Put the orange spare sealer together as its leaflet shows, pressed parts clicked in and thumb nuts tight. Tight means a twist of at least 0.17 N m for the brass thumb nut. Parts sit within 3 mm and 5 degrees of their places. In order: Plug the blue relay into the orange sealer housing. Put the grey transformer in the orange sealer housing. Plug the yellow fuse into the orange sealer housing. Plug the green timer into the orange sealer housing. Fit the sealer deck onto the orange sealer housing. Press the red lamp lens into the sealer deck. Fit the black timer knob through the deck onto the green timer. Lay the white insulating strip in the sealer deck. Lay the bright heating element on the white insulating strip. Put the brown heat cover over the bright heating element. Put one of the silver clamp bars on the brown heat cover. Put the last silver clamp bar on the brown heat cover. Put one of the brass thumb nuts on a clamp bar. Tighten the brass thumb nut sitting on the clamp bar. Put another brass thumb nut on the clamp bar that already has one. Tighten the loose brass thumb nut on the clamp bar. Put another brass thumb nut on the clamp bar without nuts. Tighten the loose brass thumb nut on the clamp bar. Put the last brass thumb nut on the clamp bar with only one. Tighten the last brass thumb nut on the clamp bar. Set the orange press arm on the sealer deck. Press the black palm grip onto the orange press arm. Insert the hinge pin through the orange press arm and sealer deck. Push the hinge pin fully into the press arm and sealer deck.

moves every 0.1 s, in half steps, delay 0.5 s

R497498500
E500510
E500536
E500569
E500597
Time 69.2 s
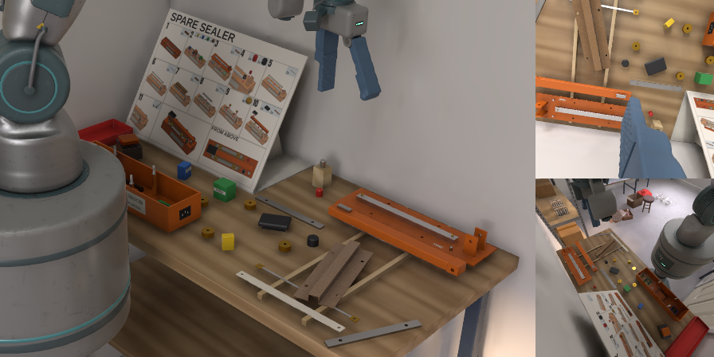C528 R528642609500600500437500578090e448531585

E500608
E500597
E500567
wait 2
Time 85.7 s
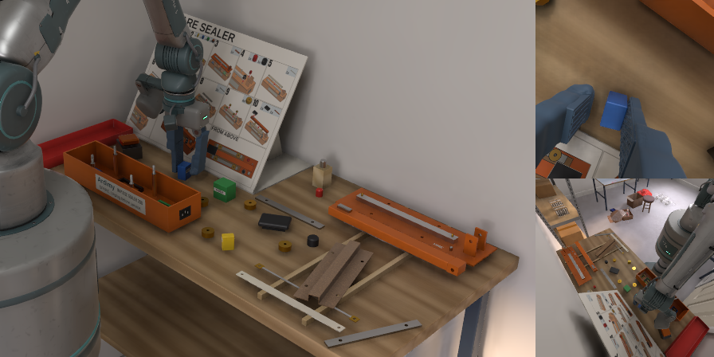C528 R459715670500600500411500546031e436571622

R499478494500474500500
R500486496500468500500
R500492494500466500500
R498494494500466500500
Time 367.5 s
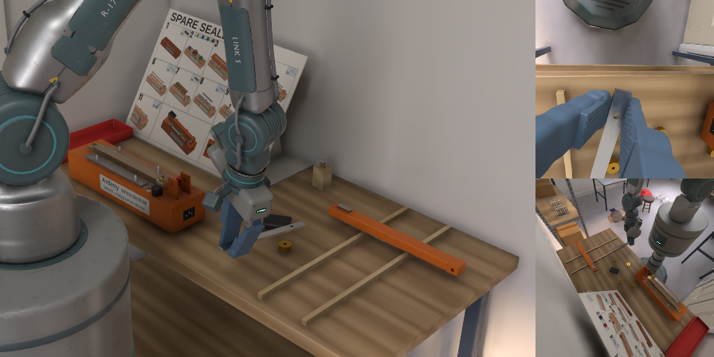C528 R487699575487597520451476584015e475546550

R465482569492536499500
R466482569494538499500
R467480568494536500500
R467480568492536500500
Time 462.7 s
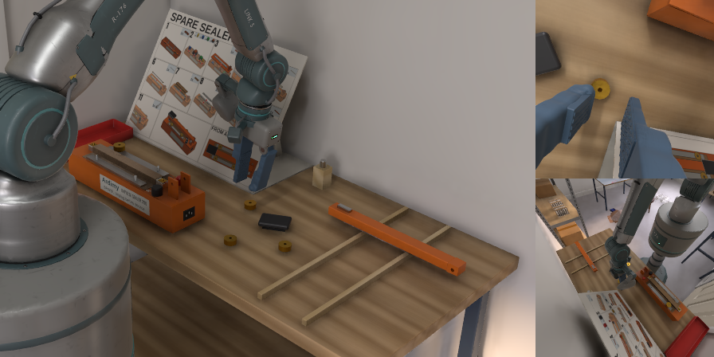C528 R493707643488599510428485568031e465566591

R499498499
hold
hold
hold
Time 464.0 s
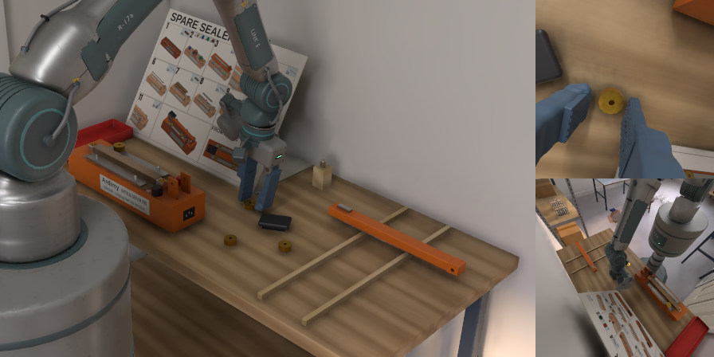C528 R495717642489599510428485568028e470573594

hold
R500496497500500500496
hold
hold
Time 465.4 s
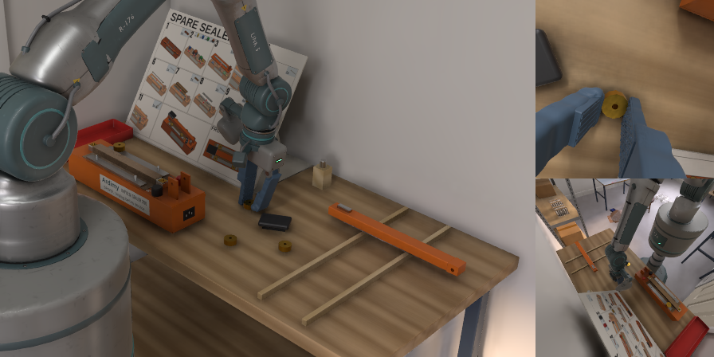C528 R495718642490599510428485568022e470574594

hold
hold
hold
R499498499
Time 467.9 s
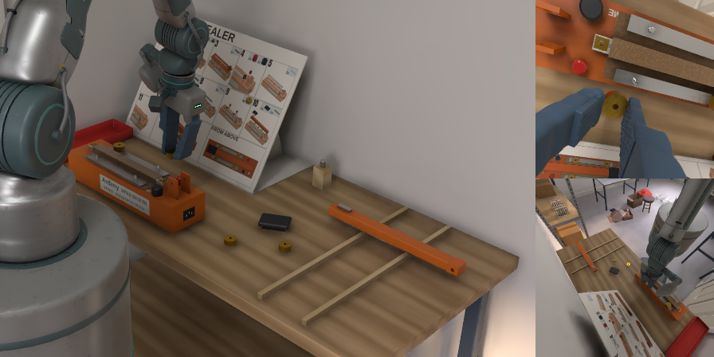C528 R453695647490599510428486568021e440552591

R500500497
R500502497
R500504497
R500504497
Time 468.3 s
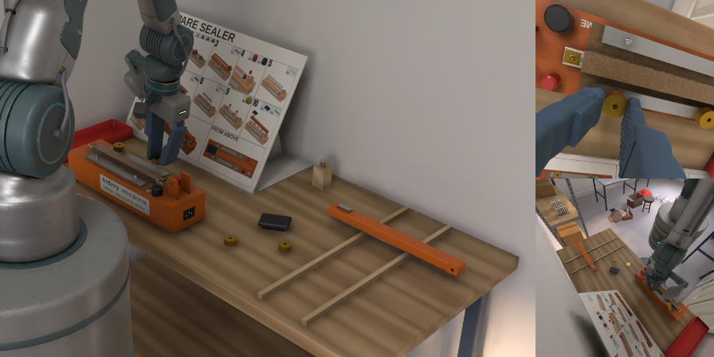C528 R449697647489599511428485568021e439553592

R500506497
R500506497
R500504497
R499502499
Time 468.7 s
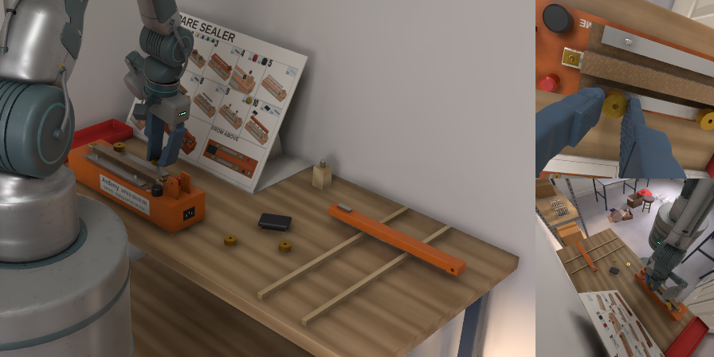C528 R449698647489599511428485568021e439553593

R499500499
hold
R499498499
hold
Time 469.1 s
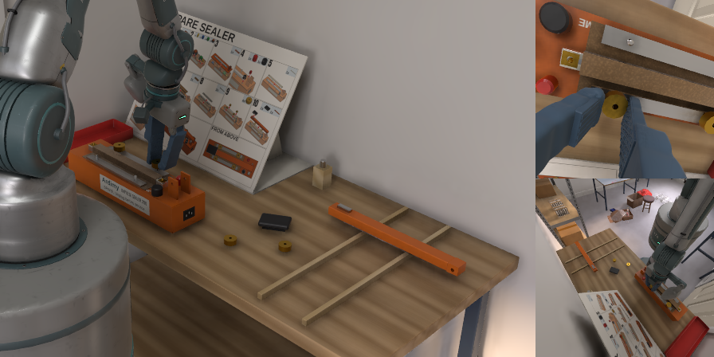C528 R449700647489599510428485568021e440554594

R499498499500500500515
R499498499500500500505
hold
hold
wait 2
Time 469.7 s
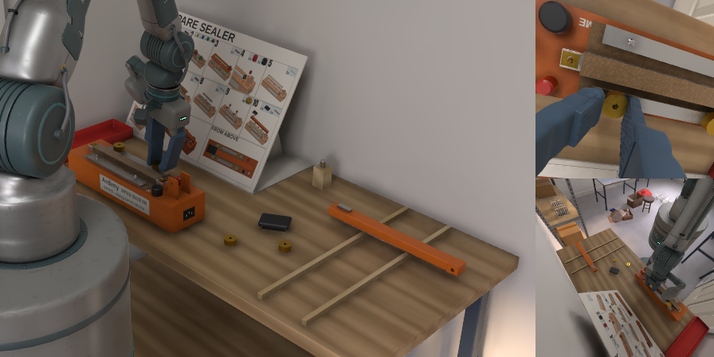C528 R449700647489599511428485568021e440554594

hold
hold
R500494497
R499490499
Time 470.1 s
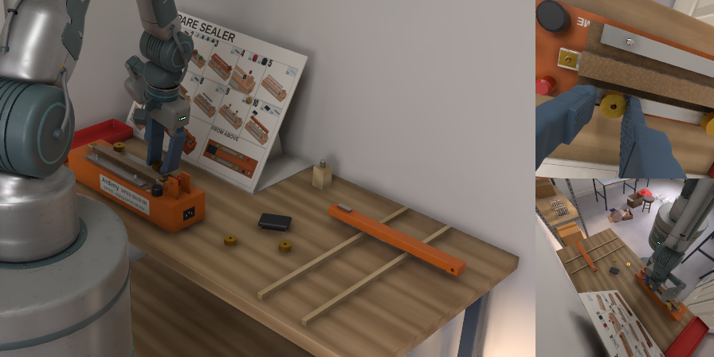C528 R449700647489599510428485568027e440555594

R499484499
R498482496500500500496
R501484490496500496500
R504490487491500492490
R508494485490500488500
R509496481488500486497
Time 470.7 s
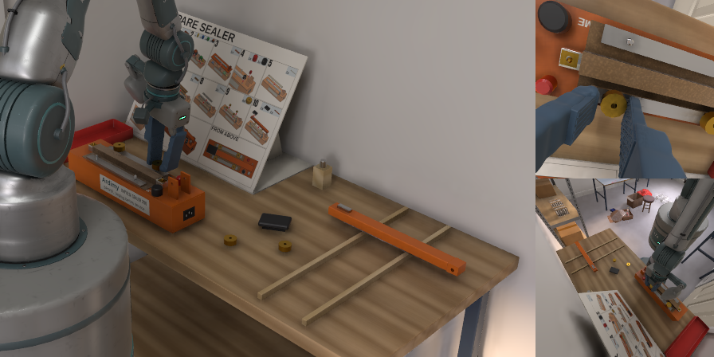C528 R449699647489599511428485568027e439554594

R508496483490500490500
R506500489493500493500
R503510494
R500520497
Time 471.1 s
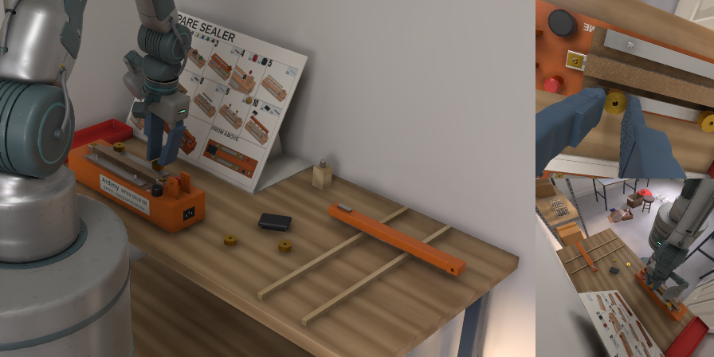C528 R449697646493600507428490568017e438552593

R500516497
hold
hold
R499516496499540499500
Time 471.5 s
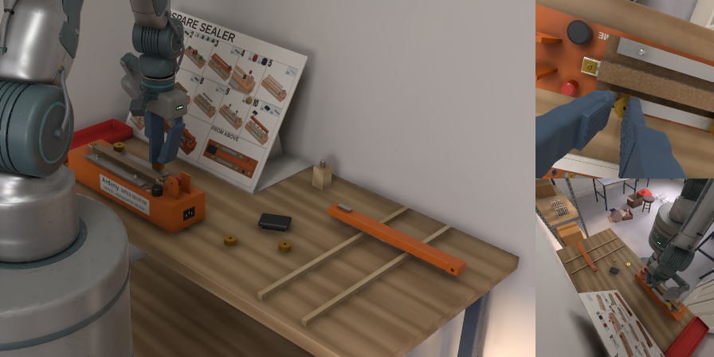C528 R451697644499600501427499569013e436552593

R497516494499582499500
R497516495500602500500
R496516495500604500500
R497516497500604500500
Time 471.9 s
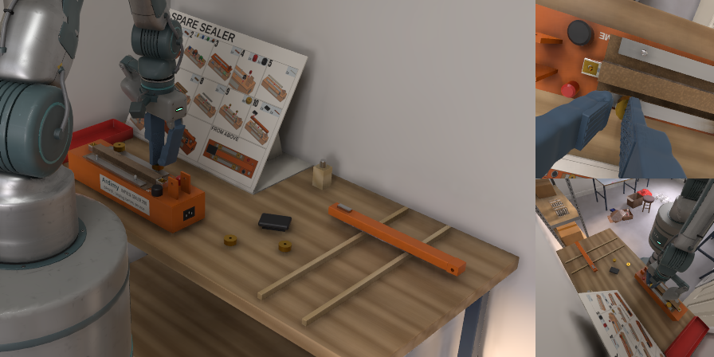C528 R451698643499600501427499569013e436553594

R497516495500604500500
R496516496500604502500
R495516497498604502500
R497516497498604501500
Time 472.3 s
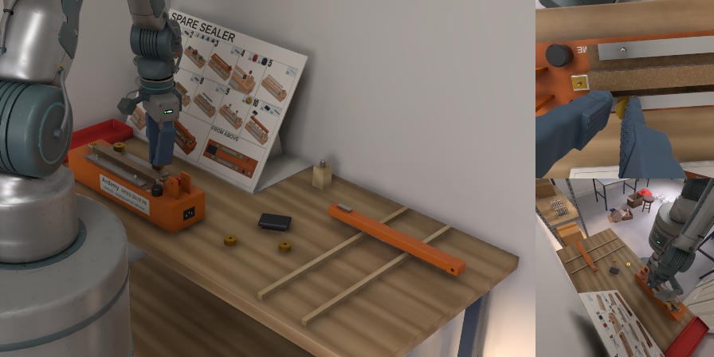C528 R451698643500600501465499594013e436553594

R497516499498604501500
R497516500499604501500
R498516499499598502500
R498516499500564500500
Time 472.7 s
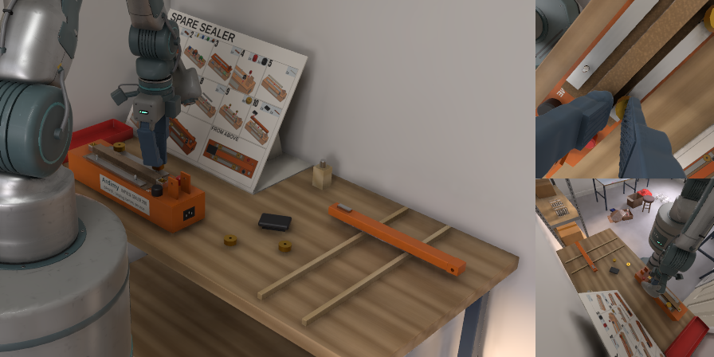C528 R450698643500600501537499593013e436553594

R499516498500526500500
hold
hold
R498504498
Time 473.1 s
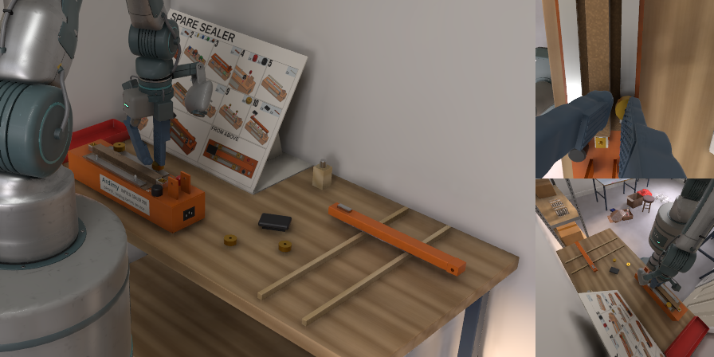C528 R450698644500600500590500544013e436553594

R498496498500494502500
R499494496500456500500
R501494494502414500500
R500494494502392501500
R503496495500388500500
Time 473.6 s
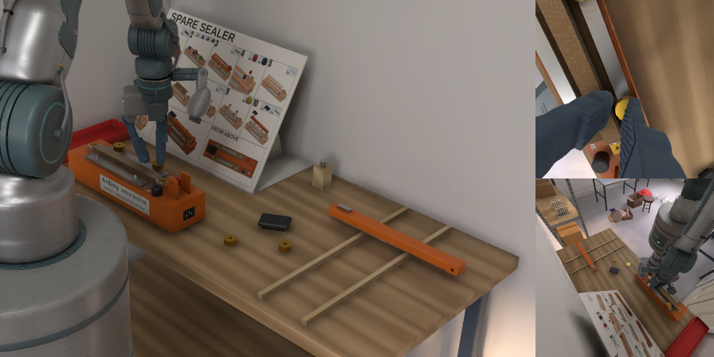C528 R450698644500600500599500517013e435553594

R501496496500386500500
R502498496500386500500
R503498496502388499500
R503498497502388499500
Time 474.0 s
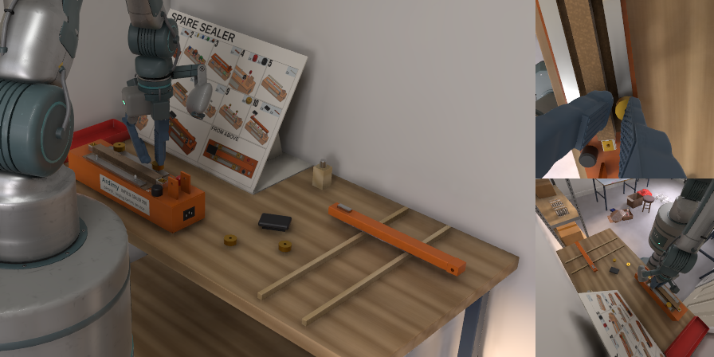C528 R450698644500600500589500546013e435553594

R502496498500388500500
R502496498500388500500
R503498499500388500500
R501498498500388500500
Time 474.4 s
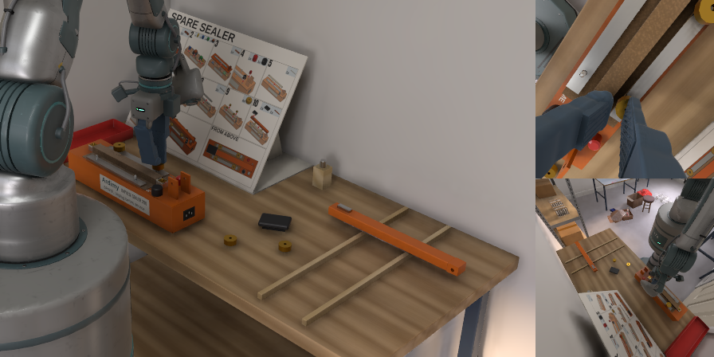C528 R450697643500600500518500598013e436553594

R500498500500388500500
R500498500500388500500
R500498500500388500500
R500498500500386500500
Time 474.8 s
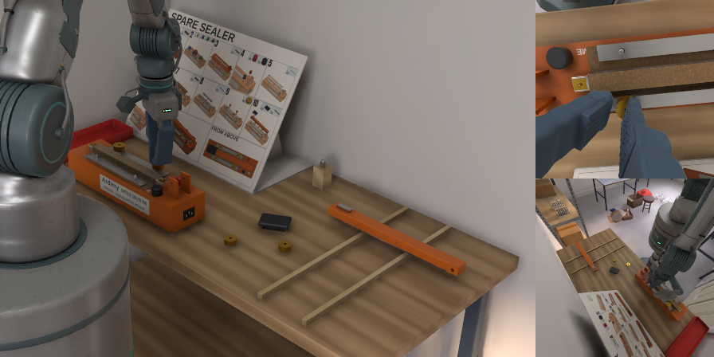C528 R451697643500600500442500581013e436553594

R500498500500386500500
R500498500500388500500
R498498499500388500500
R497498501500388500500
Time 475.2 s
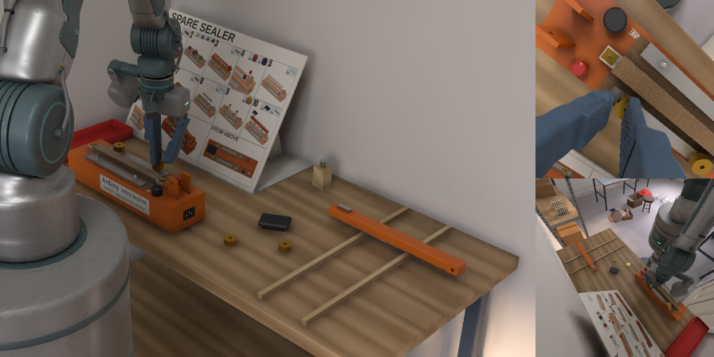C528 R451697644500600500401500514013e436553594

R497498500500388500500
R497498499500388500500
R497498497500388500500
R497498496500388500500
